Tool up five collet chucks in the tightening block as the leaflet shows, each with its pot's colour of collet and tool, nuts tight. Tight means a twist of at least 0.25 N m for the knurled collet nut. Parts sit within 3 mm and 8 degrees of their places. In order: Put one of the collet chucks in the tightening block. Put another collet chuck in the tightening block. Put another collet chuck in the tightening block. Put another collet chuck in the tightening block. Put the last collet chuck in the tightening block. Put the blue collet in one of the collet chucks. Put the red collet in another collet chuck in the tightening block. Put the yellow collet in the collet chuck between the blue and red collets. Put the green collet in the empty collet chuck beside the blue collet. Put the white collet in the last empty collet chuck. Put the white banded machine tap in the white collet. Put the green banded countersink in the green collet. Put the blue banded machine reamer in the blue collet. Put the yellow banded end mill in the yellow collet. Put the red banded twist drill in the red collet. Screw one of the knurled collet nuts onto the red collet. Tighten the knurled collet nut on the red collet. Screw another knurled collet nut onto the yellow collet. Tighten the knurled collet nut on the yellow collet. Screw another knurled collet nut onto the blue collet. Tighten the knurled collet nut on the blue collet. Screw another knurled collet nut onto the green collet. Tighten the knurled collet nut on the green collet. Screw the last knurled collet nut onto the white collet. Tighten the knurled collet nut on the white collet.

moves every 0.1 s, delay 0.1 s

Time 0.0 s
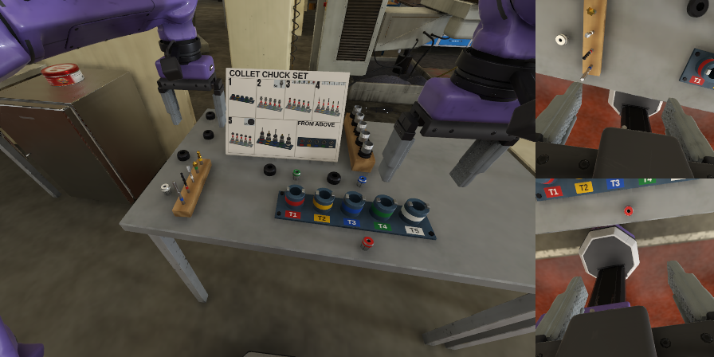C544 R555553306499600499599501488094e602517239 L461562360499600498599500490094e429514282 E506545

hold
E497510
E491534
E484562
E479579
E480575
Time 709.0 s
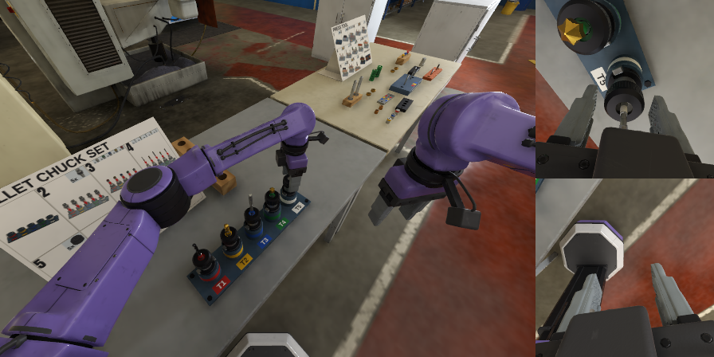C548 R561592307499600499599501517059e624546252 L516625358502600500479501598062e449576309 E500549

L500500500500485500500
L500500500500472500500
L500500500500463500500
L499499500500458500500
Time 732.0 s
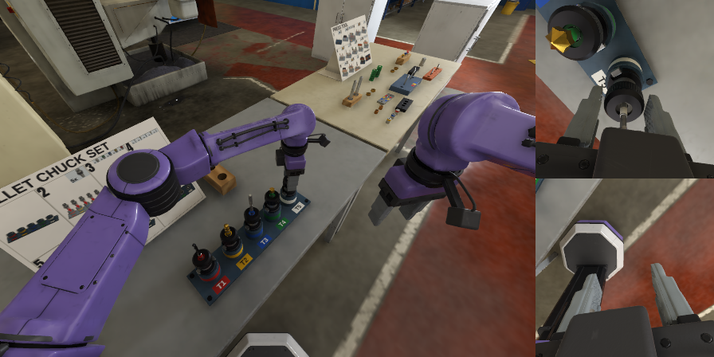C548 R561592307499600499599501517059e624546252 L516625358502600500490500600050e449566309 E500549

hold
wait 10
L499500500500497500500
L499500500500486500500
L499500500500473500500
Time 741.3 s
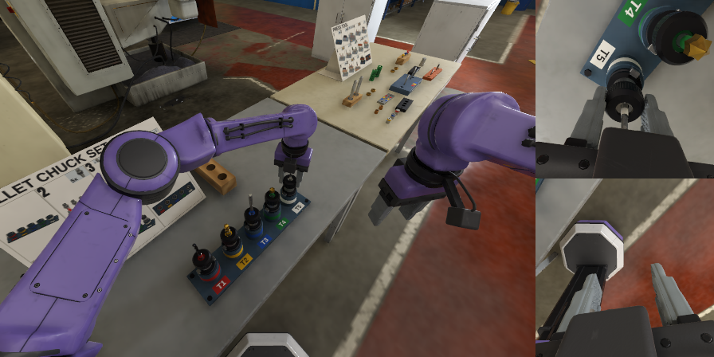C548 R561592307499600499599501517059e624546252 L516625358501600502408500538042e453555306 E500549

L500500500500554500500
L500500500500549500500
L500500500500542500500
L500500499500537500500
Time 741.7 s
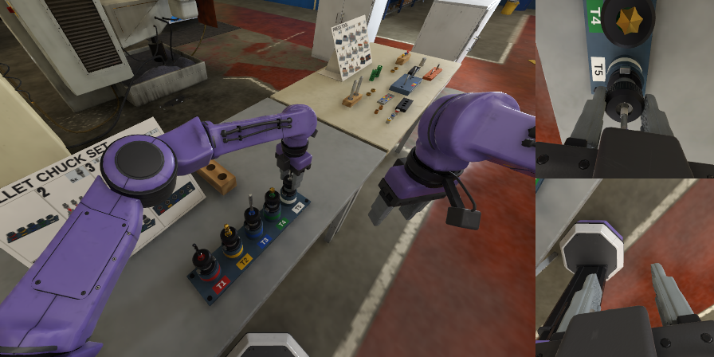C548 R561592307499600499599501517059e624546252 L516625358502600501443500582042e451558307 E500549

L500500499500535500500
L500500499500532500500
L500500500500523500500
hold
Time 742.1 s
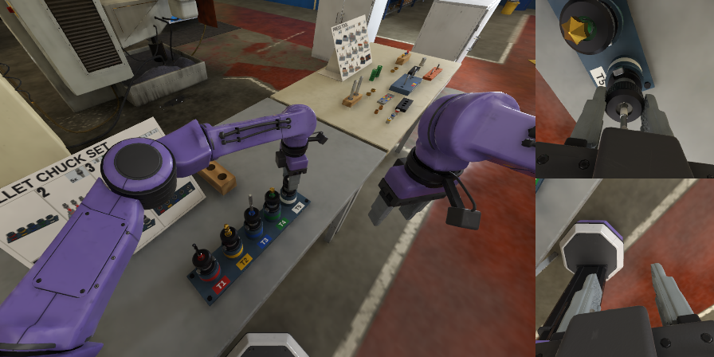C548 R561592307499600499599501517059e624546252 L516625358502600500479500598042e450560307 E500549

L499500500
hold
hold
hold
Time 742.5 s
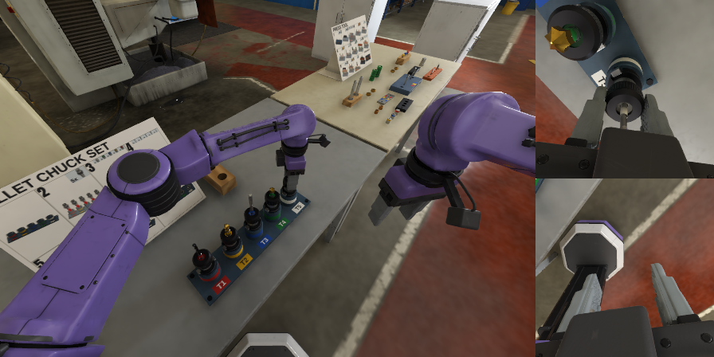C548 R561592307499600499599501517059e624546252 L516625358502600500490500600042e449566309 E500549

L499500500500500500520
hold
hold
hold
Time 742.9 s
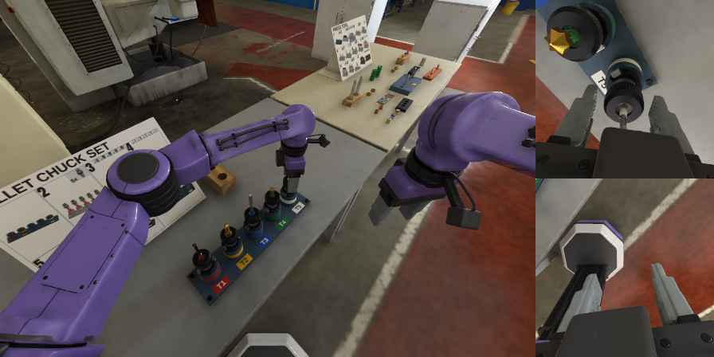C548 R561592307499600499599501517059e624546252 L516625358502600500490500600062e448566309 E500549

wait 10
L500500500500497500500
L500500500500486500500
L501500500500473500500
L500499500500463500500
L500499500500459500500
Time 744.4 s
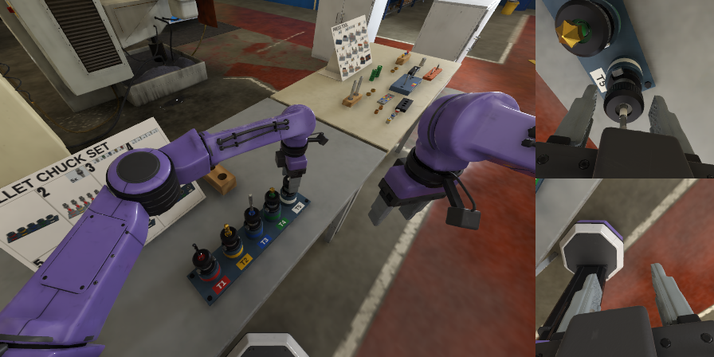C548 R561592307499600499599501517059e624546252 L516626358502600500474500597062e449566308 E500549

L500500500500457500500
L500500500500457500500
L500500500500457500500
L499499500500457500500
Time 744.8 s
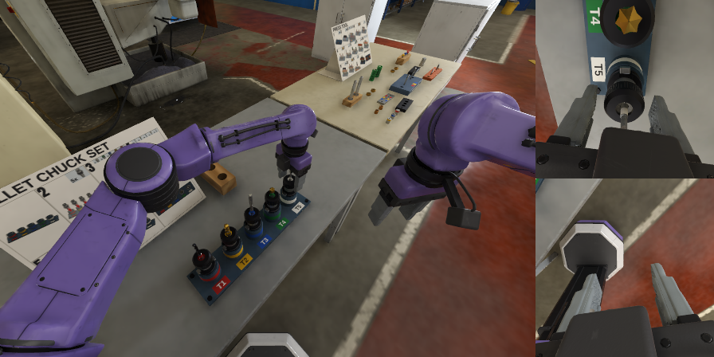C548 R561592307499600499599501517059e624546252 L516626358502600501434500575062e450562308 E500549

L499499500500457500500
L500500499500457500500
L500500499501457500500
L500500499501457500500
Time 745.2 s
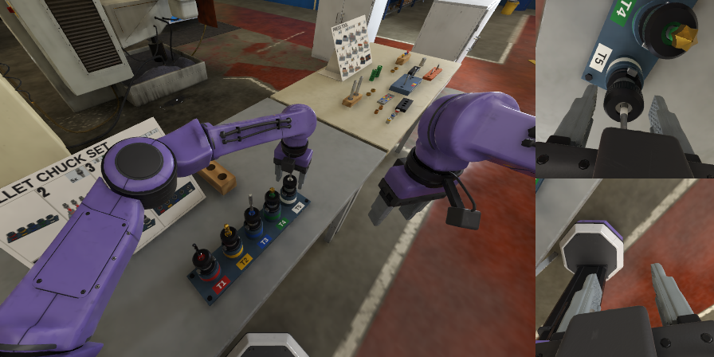C548 R561592307499600499599501517059e624546252 L516625358501600502410500543062e451559307 E500549

L500499500500457500500
L500500501500457500500
L500500501500457500500
L500500500500457500500
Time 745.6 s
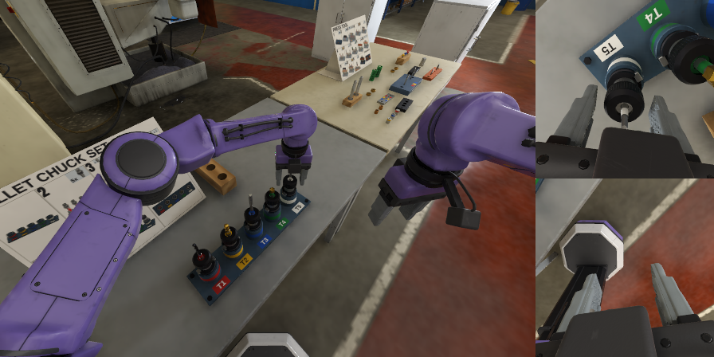C548 R561592307499600499599501517059e624546252 L517625357500600502400500493062e452556306 E500549

L500499500500457500500
L499499499500457500500
L499500499500457500500
L499500499500457500500
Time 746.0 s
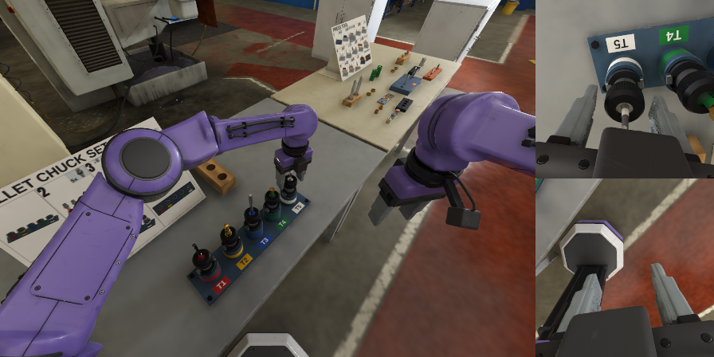C548 R561592307499600499599501517059e624546252 L517625357499600502411500454062e454553305 E500549

L500500500500457500500
L500499500500456500500
L500500500500456500500
L500500500500457500500
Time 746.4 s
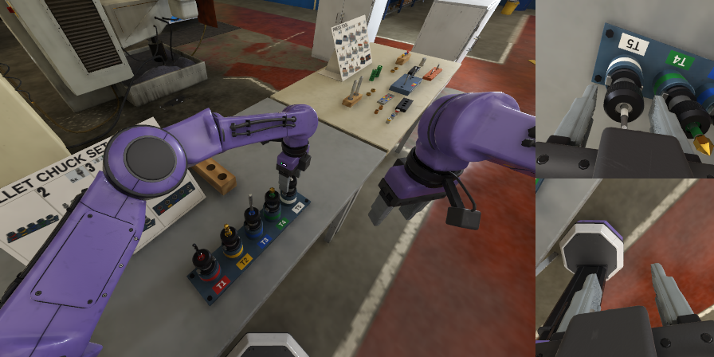C548 R561592307499600499599501517059e624546252 L517625357498600502441500419062e456550303 E500549

L500500500500457500500
L500500500500457500500
L500499500500460500500
L500499500500471500500
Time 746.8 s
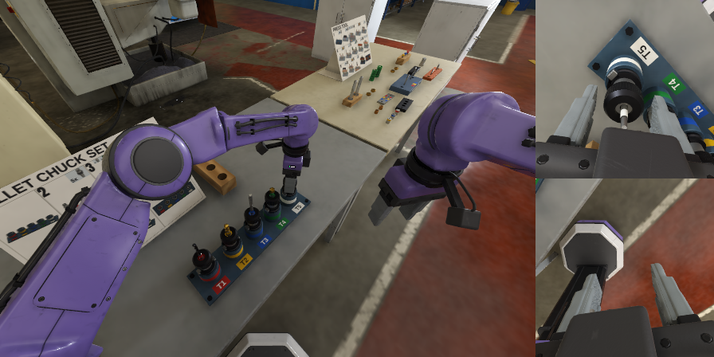C548 R561592307499600499599501517059e624546252 L517626358498600501490500400062e459548302 E500549

hold
hold
hold
hold
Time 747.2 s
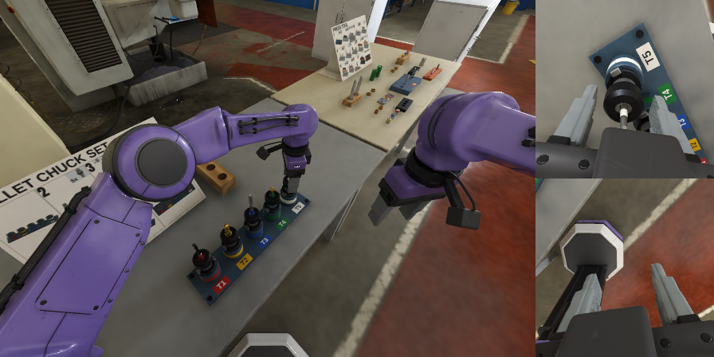C548 R561592307499600499599501517059e624546252 L517625358498600500510500400062e460547301 E500549

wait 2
L499500500500500500496
hold
L499500500500500500496
hold
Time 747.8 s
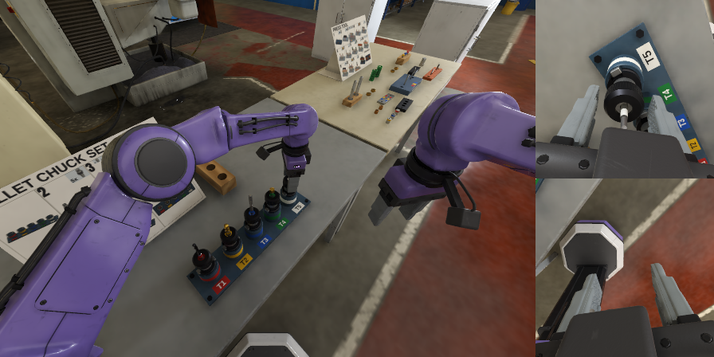C548 R561592307499600499599501517059e624546252 L517625358498600500510500400054e460547301 E500549

L500500500500500500496
hold
L500500500500500500496
hold
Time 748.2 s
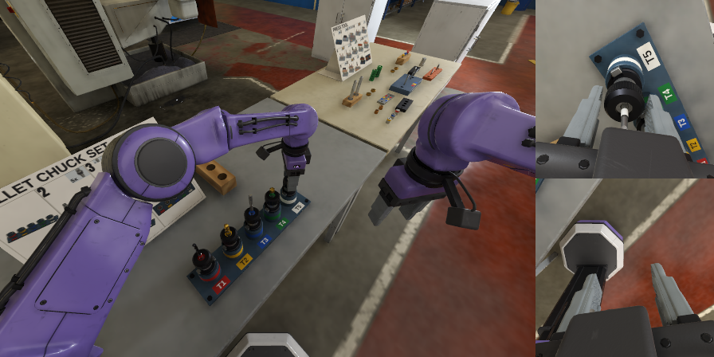C548 R561592307499600499599501517059e624546252 L517625358498600500510500400046e460547301 E500549

L500500500500500500496
hold
L500500500500500500496
hold
